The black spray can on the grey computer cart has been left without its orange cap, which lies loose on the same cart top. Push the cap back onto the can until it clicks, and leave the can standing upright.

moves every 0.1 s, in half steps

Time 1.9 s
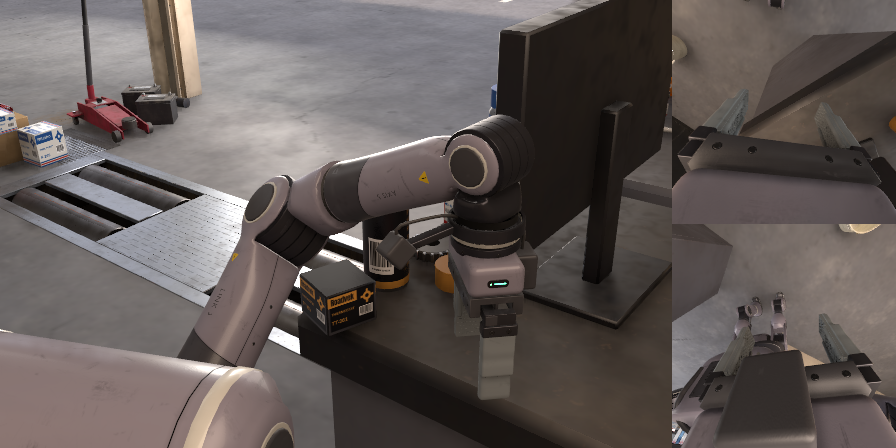C526 R541624282500600500507500400094e502602231 L531618407500600500493500600094e483596449

hold
R500494500 L500494500
R500480500e500482500 L500480500e500482500
R500464500e500464500 L500464500e500464500
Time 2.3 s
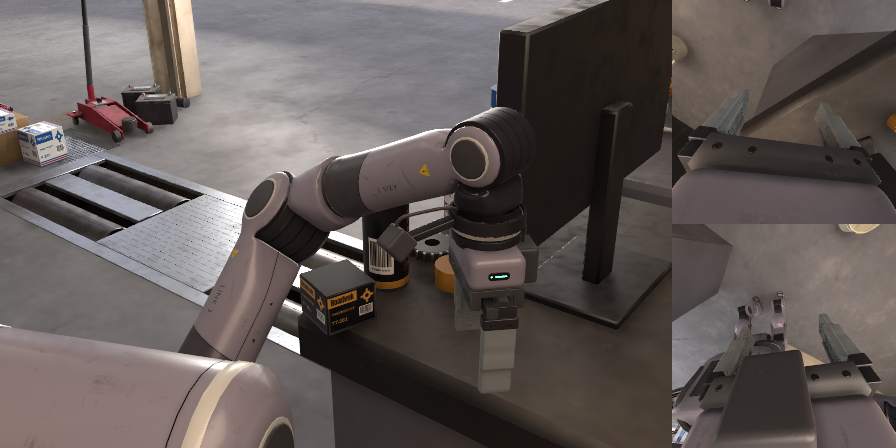C526 R541621282500600500507500400094e502601232 L532615407500600500493500600094e483595448

R500452500e500454500 L500452500e500454500
R500452500e500454502 L500452500e500454498
R500456500e500456502 L500456500e500456500
R500468500e499462496 L500468500e499462504
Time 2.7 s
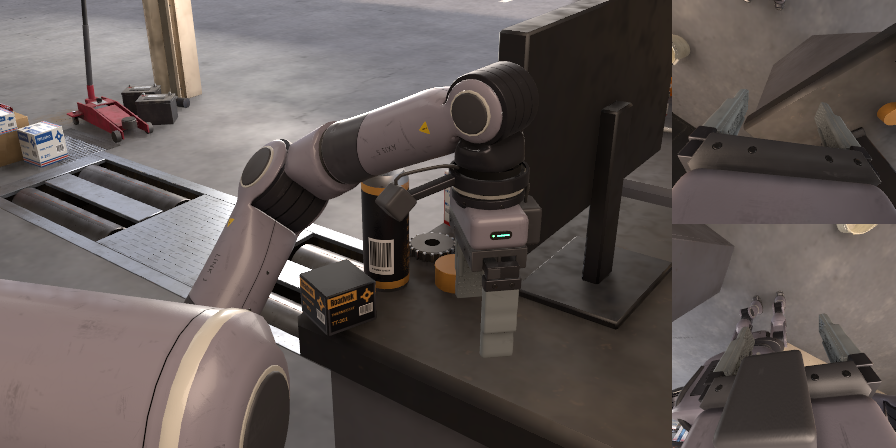C526 R541611282500600500507500400094e502591232 L531605407500600500493500600094e483585448

R500484500 L500484500e499478504
hold
hold
hold
hold
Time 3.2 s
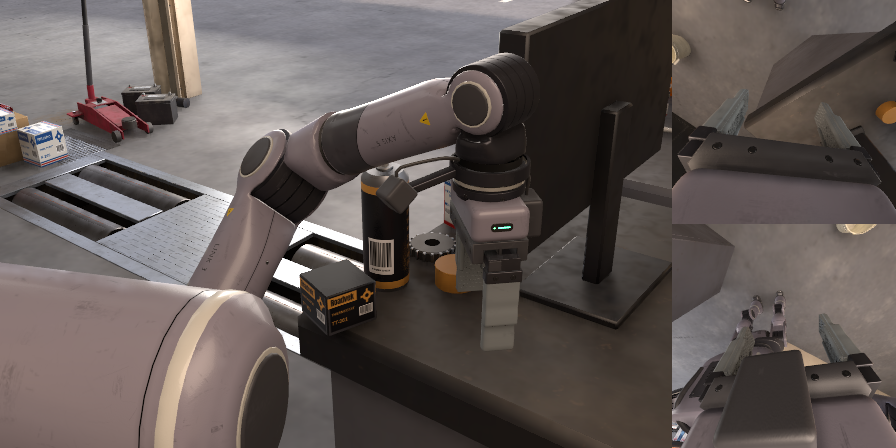C526 R542611282500600500507500400094e502588231 L532604407500600500493500600094e483583449

L494500509504484493483e476488505
L489504518510466486500e458484510
L483504529512446476500e448490518
L481506537513434470500
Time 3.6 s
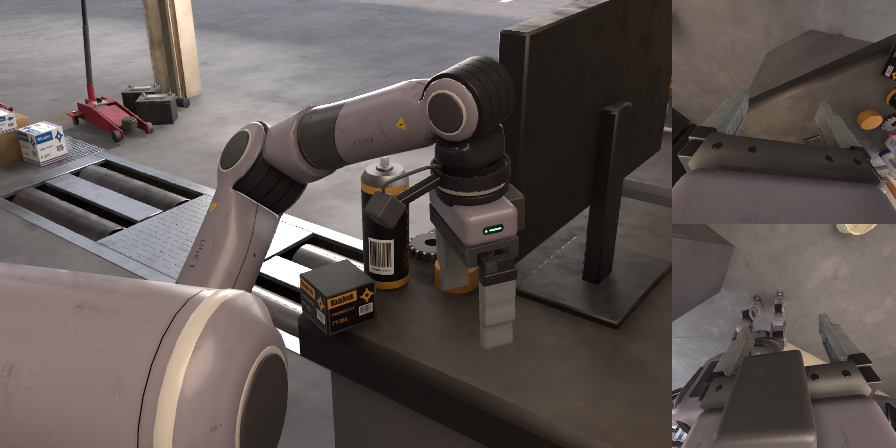C526 R541610282500600500507500400094e502588231 L530605410509599507471496596094e476580451

L482504541510428465500
L484502541507428465500
L483500543501430461500
L485500546499430461500
